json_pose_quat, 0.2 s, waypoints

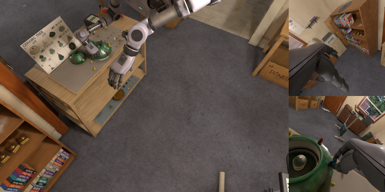R 326 -269 954, 0 0 -100, -25 97 0, 0, tips 15 35 124, 21 56 126, 5 45 63, -12 43 56, -28 40 51. L 489 386 1466, 0 0 -100, -100 0 0, 96, tips 15 12 123, 26 -105 124, 5 -106 125, -16 -106 122, -40 -102 103. Base. Camera 743 860 2172, -32 -39 -86, -75 66 -2
{"right": {"position": [0.326, -0.269, 0.954], "rotation": [0.002, 0.128, -0.992, 0.000], "gripper": 0.000, "thumb": [0.015, 0.035, 0.124], "index": [0.021, 0.056, 0.126], "middle": [0.005, 0.045, 0.063], "ring": [-0.012, 0.043, 0.056], "little": [-0.028, 0.040, 0.051]}, "left": {"position": [0.489, 0.386, 1.466], "rotation": [0.001, -0.707, 0.707, 0.000], "gripper": 0.096, "thumb": [0.015, 0.012, 0.123], "index": [0.026, -0.105, 0.124], "middle": [0.005, -0.106, 0.125], "ring": [-0.016, -0.106, 0.122], "little": [-0.040, -0.102, 0.103]}, "base": [0.000, 0.000, 0.000]}

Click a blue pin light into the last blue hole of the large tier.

{"right": {"position": [0.324, -0.269, 0.948], "rotation": [0.002, 0.127, -0.992, 0.000], "thumb": [0.019, 0.050, 0.119], "index": [0.020, 0.041, 0.120]}, "left": {"position": [0.488, 0.386, 1.466]}}
